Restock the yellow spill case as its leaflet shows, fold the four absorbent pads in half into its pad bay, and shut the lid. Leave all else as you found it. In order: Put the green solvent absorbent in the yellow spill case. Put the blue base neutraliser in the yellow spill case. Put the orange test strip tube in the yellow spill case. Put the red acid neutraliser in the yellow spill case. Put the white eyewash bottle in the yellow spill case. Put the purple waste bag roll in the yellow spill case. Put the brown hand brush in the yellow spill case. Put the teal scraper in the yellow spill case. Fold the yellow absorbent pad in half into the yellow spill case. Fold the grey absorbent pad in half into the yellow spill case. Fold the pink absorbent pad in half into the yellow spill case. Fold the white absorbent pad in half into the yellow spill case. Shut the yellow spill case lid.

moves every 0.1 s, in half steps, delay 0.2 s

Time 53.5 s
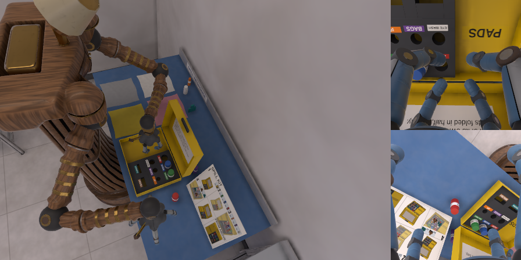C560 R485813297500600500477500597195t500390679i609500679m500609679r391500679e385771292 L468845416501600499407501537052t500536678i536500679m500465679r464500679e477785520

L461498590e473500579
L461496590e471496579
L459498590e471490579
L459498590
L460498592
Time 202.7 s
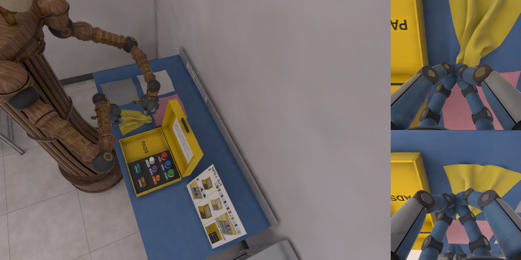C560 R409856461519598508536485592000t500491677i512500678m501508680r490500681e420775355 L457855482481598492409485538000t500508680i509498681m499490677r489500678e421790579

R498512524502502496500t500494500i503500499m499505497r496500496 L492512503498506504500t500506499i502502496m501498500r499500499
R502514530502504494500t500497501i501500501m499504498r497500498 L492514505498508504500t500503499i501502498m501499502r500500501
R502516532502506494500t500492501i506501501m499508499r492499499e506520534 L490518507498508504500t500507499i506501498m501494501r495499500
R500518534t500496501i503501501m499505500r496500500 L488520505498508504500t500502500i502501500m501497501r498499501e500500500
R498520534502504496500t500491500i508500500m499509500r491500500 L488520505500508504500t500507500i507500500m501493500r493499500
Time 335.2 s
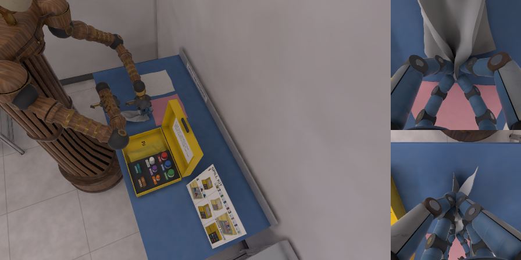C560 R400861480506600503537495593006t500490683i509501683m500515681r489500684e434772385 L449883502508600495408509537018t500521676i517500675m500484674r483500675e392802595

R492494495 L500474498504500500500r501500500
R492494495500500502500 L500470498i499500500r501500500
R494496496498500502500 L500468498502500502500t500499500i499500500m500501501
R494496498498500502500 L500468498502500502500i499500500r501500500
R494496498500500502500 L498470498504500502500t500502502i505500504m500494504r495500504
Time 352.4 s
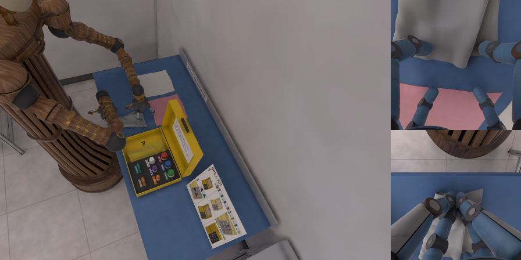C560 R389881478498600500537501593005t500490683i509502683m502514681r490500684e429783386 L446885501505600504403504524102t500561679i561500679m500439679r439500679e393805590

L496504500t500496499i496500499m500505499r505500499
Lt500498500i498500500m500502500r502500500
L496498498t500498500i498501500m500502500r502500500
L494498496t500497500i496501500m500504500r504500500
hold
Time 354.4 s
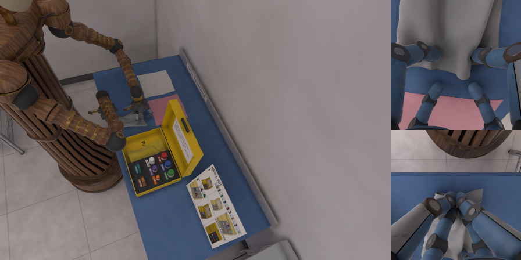C560 R389881478498600500537501593005t500490683i509502683m502514681r490500684e429783386 L443888500505600503403504524072t500546678i546500678m500454678r454500677e392807589

L496498498i498500500m500502500r502500500
L496498498t500498500i498500500m500502500r502500500
L494498498i498500500m500502500r502500500
L494498496i498500500m500502500r502500500
Lt500498500i498500500m500502500r502500500
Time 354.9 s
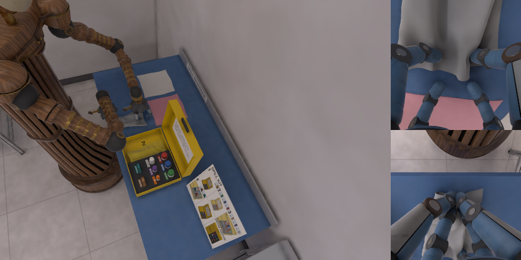C560 R389881478498600500537501593005t500490683i509502683m502514681r490500684e429783387 L442888499505600503403504524067t500544678i544500678m500457678r457500677e393806589

L496500496i498500500m500502500
Lr502500500
Lt500499500i498500500m500502500r502500500
Lt500498500
Li498500500m500502500
Lr502500500
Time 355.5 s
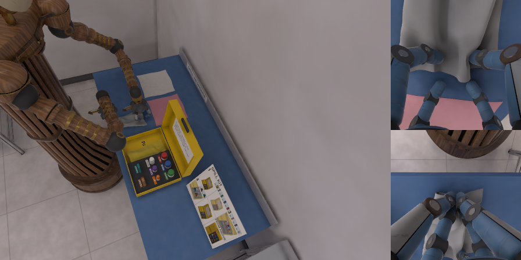C560 R389881478498600500537501593005t500490683i509502683m502514681r490500684e429783387 L442888499505600503403504524060t500540678i540500678m500461677r461500677e393807589

Lt500499500i498500500m500502500
Lt500499500r502500500
Lt500498500i498500500
Lm500501500r501500500
Li498500500m500502500r502500500
Lt500499500
Lt500499500m500502500
Lt500498500i498500500r501500500
Lr501500500
Li498500499m500501500r502500500
Lt500498500i498500499m500502500
hold
Lr501500500
Lt500499500i498500500m500502500r502500500
hold
Lt500499500
Lt500498500i498500500m500501500r501500500
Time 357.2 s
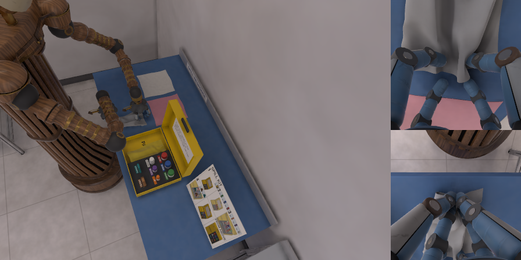C560 R389881478498600500537501593005t500490683i509502683m502514681r490500684e429783387 L442888499505600503403504524047t500534678i534500677m500468677r467500677e393807589

Lm500501500r501500500
Li499500500
hold
Li500500501m500499501r500500501
Lt500501500i501500501r499500501
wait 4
Lt500497500i496500499m500504499r504500499
L498496500t500496499m500505498
L496496498i496500498
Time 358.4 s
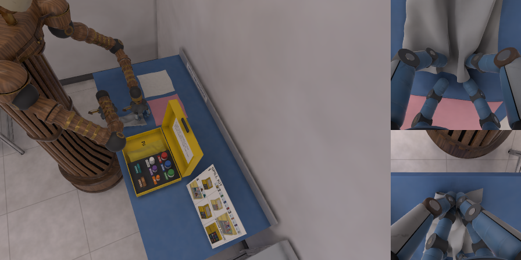C560 R389881478498600500537501593005t500490683i509502683m502514681r490500684e429783387 L442888499505600503403504524045t500533678i533500678m500468678r468500678e393807589

L496498498t500497499i496500499m500503499r503500499
L496500498
L496500498
L496498498m500502500r502500500
L496498498
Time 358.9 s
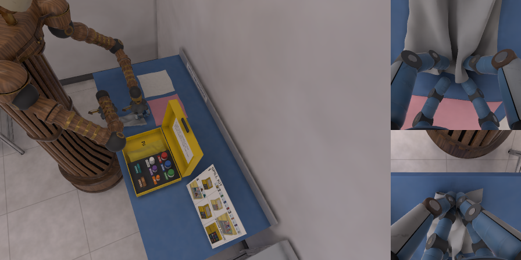C560 R389881478498600500537501593005t500490683i509502683m502514681r490500684e429783387 L442888499505600503403504524035t500528677i527500677m500473677r473500677e393807589

L496498498t500499500i499500500
L496498498
L496498498m500501500
L496500496t500499500i499500500r501500500
L496500496
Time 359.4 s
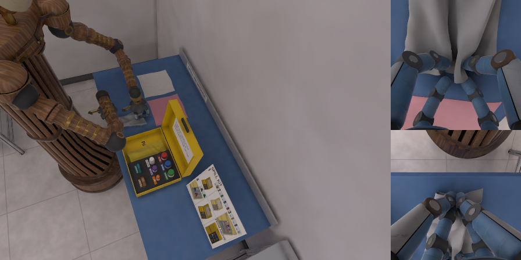C560 R389881478498600500537501593005t500490683i509502683m502514681r490500684e429783387 L441887498505600503403504524033t500527677i526500677m500475677r474500677e392807589

L496498498i499500500m500501500
L496498498t500499500i499500500r501500500
L496498498
L496498498i499500500m500501500
L496500498t500499500i499500500r501500500
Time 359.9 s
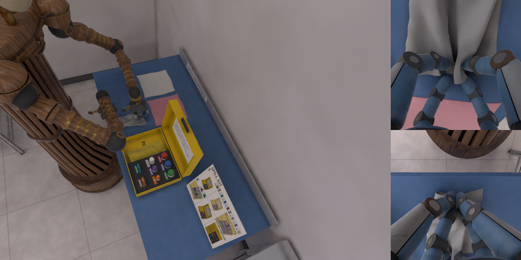C560 R389881478498600500537501593005t500490683i509502683m502514681r490500684e429783387 L440888498505600503403504524030t500526677i525500677m500476677r475500677e392807589

L496500498
Li499500500m500501500
L496498498t500499500i499500500r501500500
Lm500501500
Li499500500r502500500
L496498498t500499500m500501500
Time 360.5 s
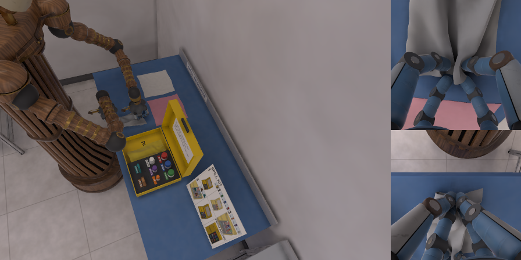C560 R389881478498600500537501593005t500490683i509502683m502514681r490500684e429783386 L440888498505600503403504524028t500525677i524500677m500477677r476500677e392807589

Li499500500
Li499500500m500501500
L498500498t500499500i498500500m500501500
Lr501500500
Lt500499500m500501500
L498498498t500499500m500502500
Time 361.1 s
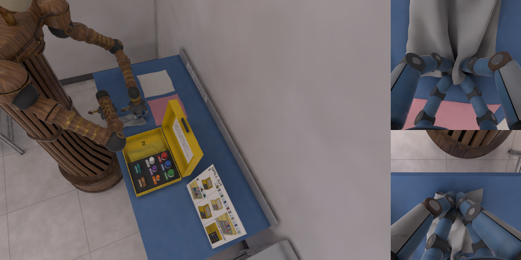C560 R389881478498600500537501593005t500490683i509502683m502514681r490500684e429783386 L440888498505600503403504524025t500523677i522500677m500479677r478500677e392807589

Lr501500500
Lt500499500i499500500
Lt500499500r502500499
Li498500499
Lm500501499
Lt500499500
Lt500498499i498500499m500502499r502500499
Lt500497499i497500499m500503499r503500499
Li497500499r504500499
Li497500499
Lm500502499
Lt500499500m500502500
R498498498 Li498500500
R500496498 L498492500r501500500
R500492496 L500484500500502500500t500498499r502500499
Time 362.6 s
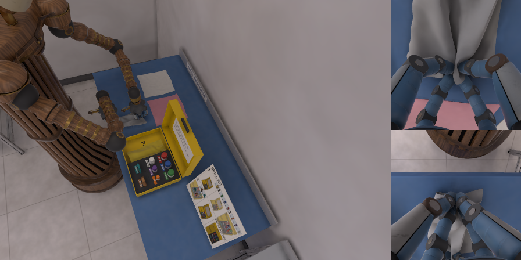C560 R389881478498600500537501593005t500490683i509502683m502514681r490500684e429783386 L440888497505600503403504524014t500518676i517500675m500485675r484500675e392807589

R500488496 L502480500498504500500i498500499m500501499
R500488496 L502480500500506500500
R500488498 L500482500500506500500t500499500
R502490498 L500482498500504500500m500501500
R502490496 L500482498500504500500r501500500
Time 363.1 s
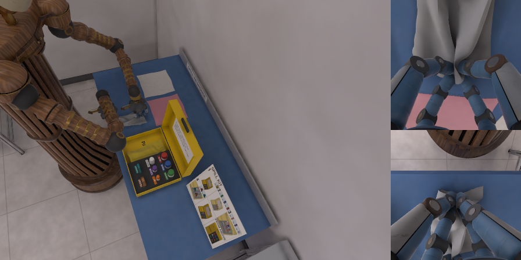C560 R390878478498600500537501593005t500490683i509502683m502514681r490500684e429781386 L440884498505600503404504527012t500517676i516500675m500486675r485500675e393806590

R502488496e508486499 L502482498500504500500
R507482492 L508476495500504500500t500499500i499500500
R513474487 L513470489r502500500
R515470483 L515468487502502500500m500502500
R515470483 L519466485502502498500i498500500
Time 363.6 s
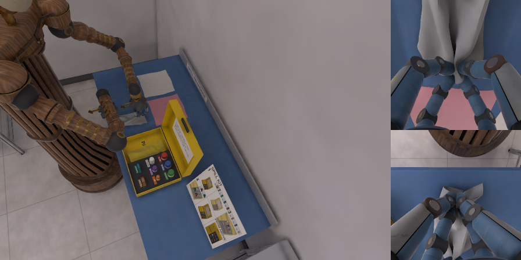C560 R392875477499600500537501593005t500490683i509502683m502514681r490500684e431779385 L442878497505600502405504531011t500516676i515500675m500486675r486500675e395804590

R515472485 L517466485500504498500t500498499
R515472485 L517466487m499502499r502499499
R515470485 L517466487500502498500
R515470485500500498500 L517466487502502498500
R513470487 L515466489502502498500e529484490
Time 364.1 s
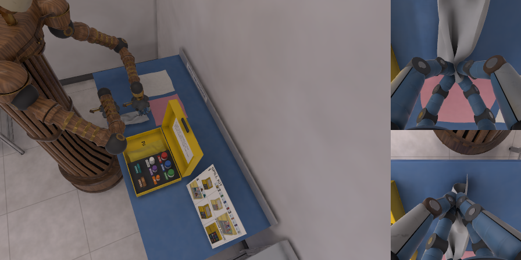C560 R397867473499600500537501593005t500490683i509502683m502514681r490500684e432773379 L447869494506600503406505533010t500516676i514500675m501486676r486501676e401802587

R515470485 L515466489500502498500
R515470485 L515466487500504498500
R513470485 L517466487
R515470485e505470482 L515468487500502498500
R515472485e505470482 L513470489500502498500
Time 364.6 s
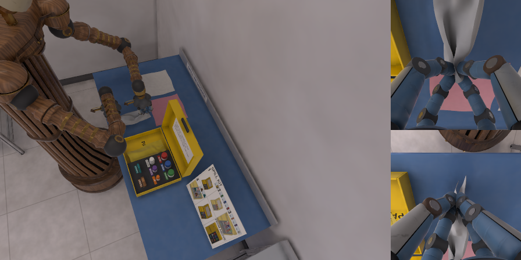C560 R401858469499600500537500593005t500490683i509502683m502514681r490500684e433767373 L452860491507600503407506536010t500516676i514500675m500486676r486501676e407799585

R509482491 L507478492
hold
L498498498m500503499
R498500500500500498500
hold
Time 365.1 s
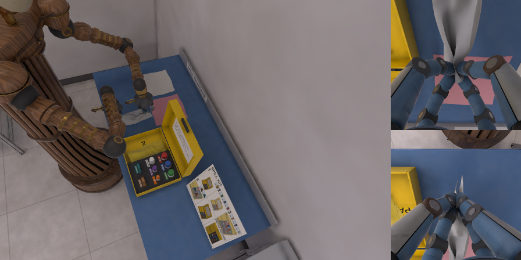C560 R404854467499600500537500593005t500490683i509502683m502514681r490500684e434761370 L455855489508600503407506537010t500516676i514499675m500486676r486500676e411797583

Lr503499499
hold
Li498500499
hold
hold
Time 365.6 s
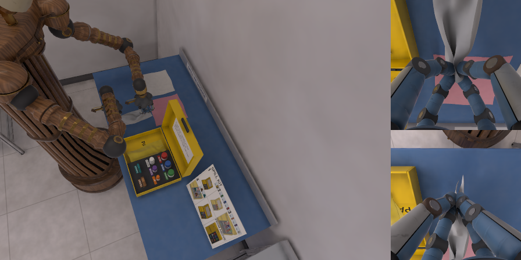C560 R404854467500600500537500593005t500490683i509502683m502514681r490500684e434761370 L455855489508600503407507537009t500516676i514500675m501487676r486501676e411797583

hold
hold
hold
hold
hold
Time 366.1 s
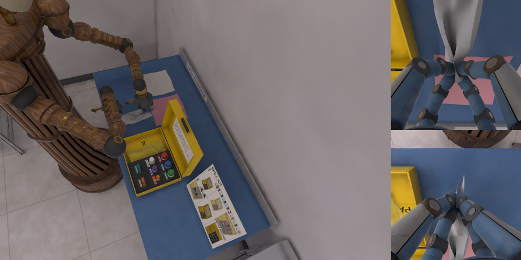C560 R404854467500600500537500593005t500490683i509502683m502514681r490500684e434761370 L455855489508600503407507537009t500516676i513499675m501487676r486501676e411797583

hold
R503504492 L503504492502502500500
R507510484 L509510487502502498500
R512518477502502500500 L513516479502500498500
R514520473 L514518475504500496500
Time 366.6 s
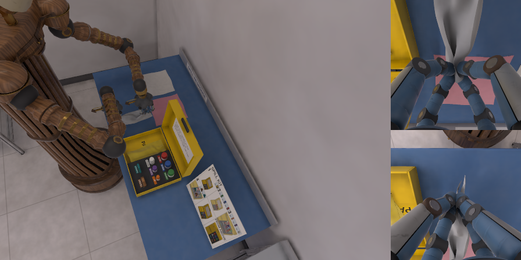C560 R405855466500600500537500593005t500490683i509502683m502514681r490500684e434761369 L455856488508600504408506538009t500516676i513499675m501487676r486501676e412797582

R516522469502500502500 L514520471504500496500
R518522467 L516522471504500496500
R520522469502500500500 L518524469504500496500
R520522467502500500500 L518524467502500496500e522496463
R520522465504500500500 L518522467502500496500
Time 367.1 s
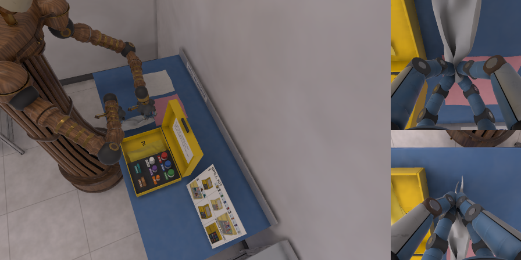C560 R409861458499600501537499593005t500490683i509502683m502514681r490500684e430761361 L460862481511599508408507538009t500516676i513499675m501487676r486501676e416798574

R518520465 L518520467502500496500
R516518463502500500500 L516516465504500496500
R516516463504500500500e482484463 L516512465504500496500
R515514461504500502500 L515512461
R515512461504500502500 L515512459504500498500
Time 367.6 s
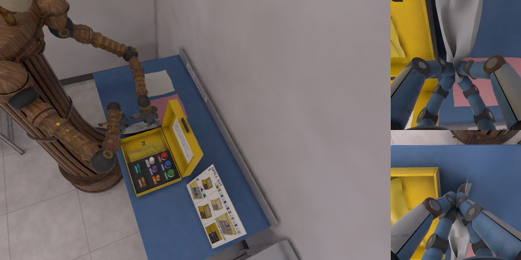C560 R415867449498600504537497593005t500490683i509502683m502514681r490500684e424759351 L466868472513599511408508538009t500516676i513499675m501487676r486501676e422798563

R515510461 L517510461
R515512461502500500500 L516510463504502498500
R514514463504500502500 L516512463e521488453
R514516463 L514516463502500498500
R514518465502500502500 L514520465502500500500
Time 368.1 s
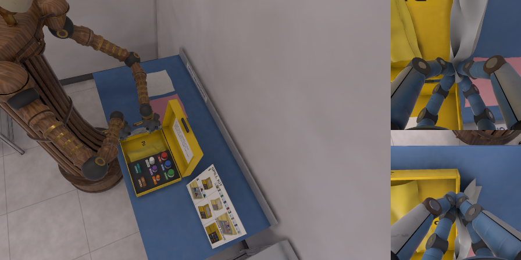C560 R420871438497600507537495593005t500490683i509502683m502514681r490500684e419756340 L471871461513598515408507539009t500516676i513499675m501487676r486501676e427797550

R514522467502500504500 L514522467502500502500
R514520467502500504500 L516520469
R516520465502500504500 L516518469500500500500
R514514465 L516514467500500500500
R514508465e495484490 L514510465
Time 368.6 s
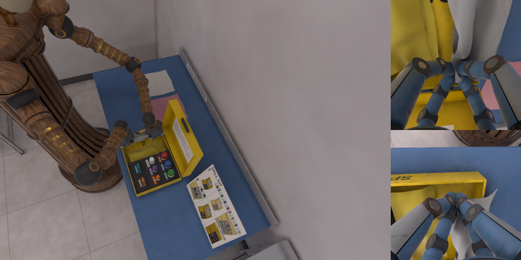C560 R424876428493599509537494593005t500490683i509502683m502514681r490500684e413754334 L476877451512598518408504538009t500516676i513499675m501487676r486501676e431795537

R514504463498500500500 L516504463
R516502463 L514502465e511484457
R514502467498500500500 L514500469
R512502473 L512500471496500500500
R507500478 L510498477
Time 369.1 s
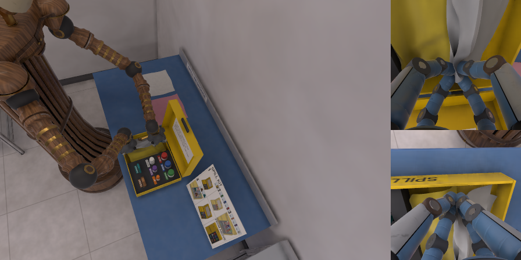C560 R429879417492599509537494593005t500490683i509502683m502514681r490500684e410750330 L480880441512598518408504538009t500516676i513499675m501487676r486501676e433793525

R505498482 L505498484
R503498490 L503498492
L500498498498502498500
L498498502
hold
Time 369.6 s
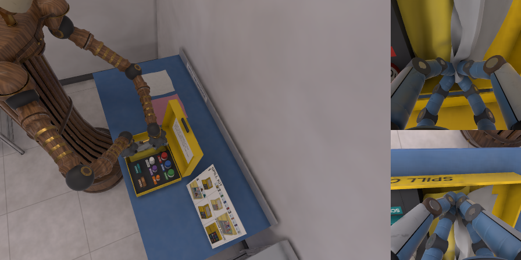C560 R431879412492599509537495593005t500490683i509502683m502514681r490500684e408747327 L483880436511598517408504538009t500516676i513499675m501487676r486501676e434791518

hold
hold
R498500504
L500498504
R498498504
L498498504
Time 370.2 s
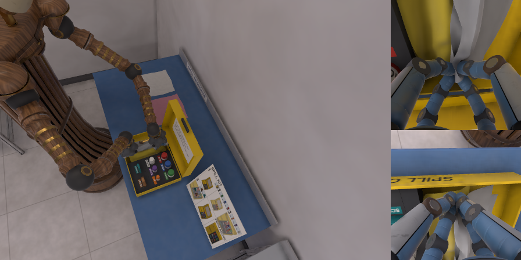C560 R431879413492599509537495593005t500490683i509502683m502514681r490500684e409748327 L483880436512598516408505539009t500516676i513499675m501487676r486501676e434791519

hold
hold
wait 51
R500498500504500502500 L500498500506500502500
R500498496512500505500 L500498496514498505500
R503498492518500507500 L501498492518500507500
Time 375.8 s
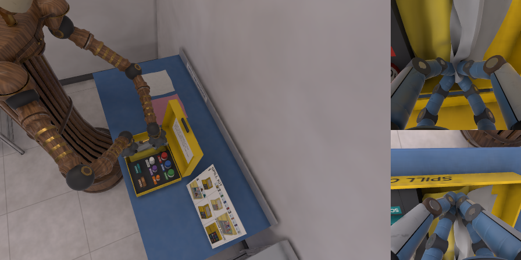C560 R431879413492599509537495593005t500490683i509502683m502514681r490500684e409748327 L483880436512598517408505539009t500516676i513499675m501487676r486501676e434791519

R503498488520500507500 L499498490519500509500
R503498492522500507500 L503496490522500507500
R502498494521500509500 L500496494520500507500
R502498496518500507500 L500498498516500507500
R502498498512500505500r518500491e485508491 L500496500512500505500t500498500
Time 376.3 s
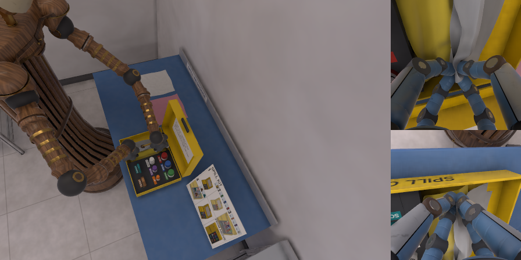C560 R431879411485596526538482591005t500490683i509502683m502514681r490500684e402748322 L483880434505594534408491538009t500516676i513499675m501487676r486501676e434786502

R502496500506500502500t500505495i493498495m498494495r509500495 L496496498508500503500t500503501i504501501m499497500r498499500
R504494500t500490498i511498499m498507498r492500498 L494494496t500511502i513501503m499488502r488499502
R506494498t500480497i522498497m499517499r479500498 L494492494t500516502i518500503m499482503r482500503
R508494499t500481498i519499496m498519500r479500497 L494492494i515500503m500484503
R506494498t500486499i518500498r481500497 L494494494
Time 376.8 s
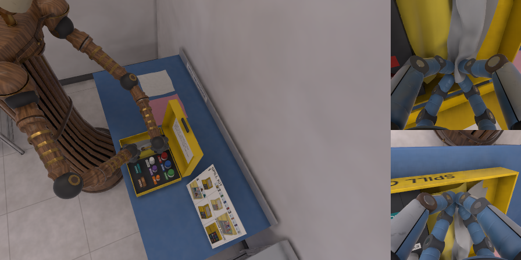C560 R433878410482593533539476589011t500485681i511500682m501516678r488500682e398749319 L483880433501591541408484537022t500522678i520500677m500481677r481500677e432782490

R504492498t500494499i509500499m500506500r491500498 L494492496i504500501
R502484498 L496484496t500501500
R500476498r499500500 L498476496
R500466496 L500466496498500498500
R500458498496500500500 L502458498496500498500
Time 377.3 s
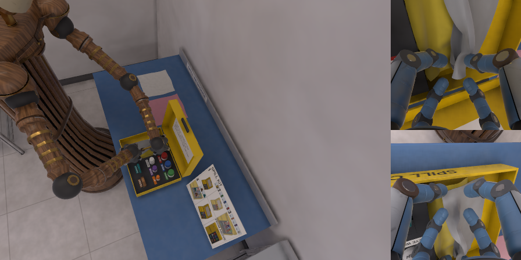C560 R435875409482593533539476589045t500468679i532500679m500533679r467500679e398748319 L483877430501591541408485537044t500532679i532500679m500468679r468500679e432781489

R494454506490500495500e520452505 L499456510490500497500e523490546
R487454515483500491500 L497456522482498497500
R484460523479500491500 L496460530476498494500
R482468525479500491500 L496466532476498494500
R483474519480500493500 L494476526480498497500
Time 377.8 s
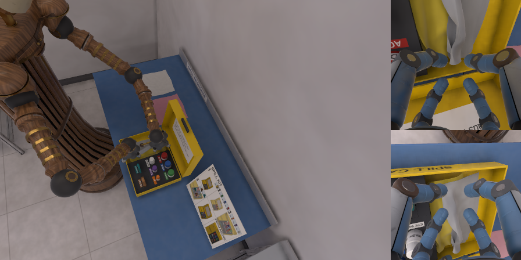C560 R434865409487596524538482591046t500467679i532500679m500533679r467500679e401737319 L483866432504595532408491538045t500532679i532500679m500468679r468500679e437780501

R485480513484500495500 L495480518486500497500
R492488505 L495490508492500497500
L498496504
hold
R498500504
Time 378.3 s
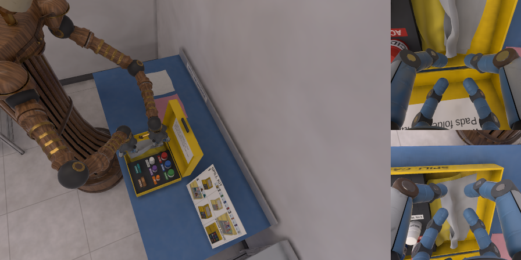C560 R431859412492599512538492592046t500467679i532500679m500533679r467500679e408730324 L482861436508598518407501538045t500532679i532500679m500468679r468500679e438785520

hold
hold
R498498504 L498498504
R498498504 L498498504
hold
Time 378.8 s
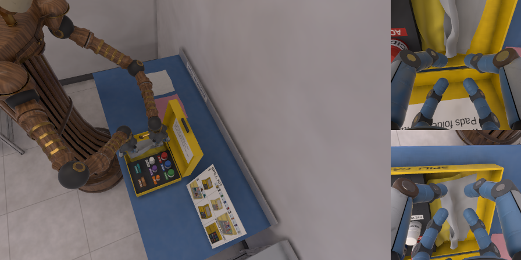C560 R431860413491599512538492592046t500467679i532500679m500533679r467500679e408730324 L483861436508598518407500538045t500532679i532500679m500468679r468500679e438785520

hold
R491498507 L493502508
R485498513 L487508513500500502500
R483498515 L483514519
R483500515 L478518523498500504500
R481500515e509506511 L474522526
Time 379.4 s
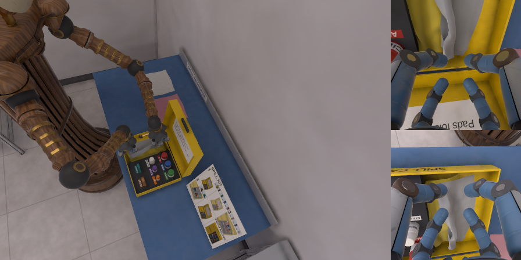C560 R429860414491599512538492592046t500467679i532500679m500533679r467500679e409731324 L481863438507598518407499538045t500532679i532500679m500468679r468500679e438786522

R481500515 L474524526498500504500e490514523
R483498515 L476522527
R487500511 L478524525500498504500
R491500507 L485530517
L495534510
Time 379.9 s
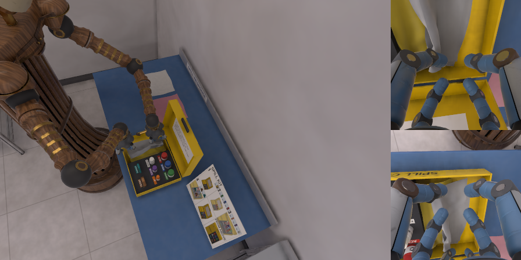C560 R425860418491599512538492592046t500467679i532500679m500533679r467500679e410732326 L475869444504599517407497538045t500532679i532500679m500468679r468500679e435790529

L502536502
L504536496498500500500
L509522485498500500500
L514508473
L514502465
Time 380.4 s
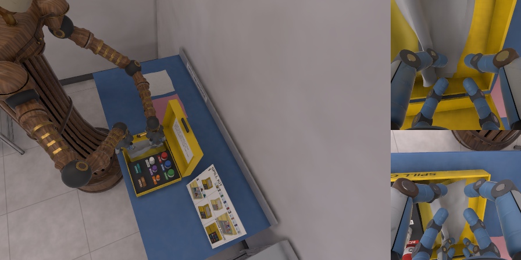C560 R425860418491599512538492592046t500467679i532500679m500533679r467500679e410733326 L475879445502599517407496537045t500532679i532500679m500468679r468500679e432794529

L512502465e511482453
L512502465e511482453
L510500465
L504484476
L497466492
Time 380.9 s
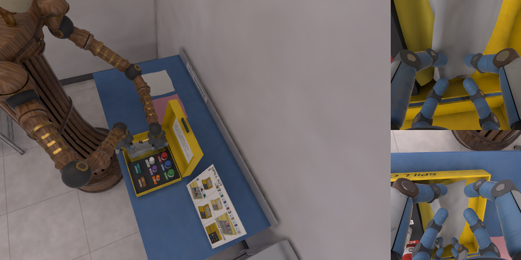C560 R425860418491599512538492592046t500467679i532500679m500533679r467500679e410733326 L479880435502599517407496537045t500532679i532500679m500468679r468500679e434791517

L492458503
L491458507
L489460513
L489464519
L488468523e509490523
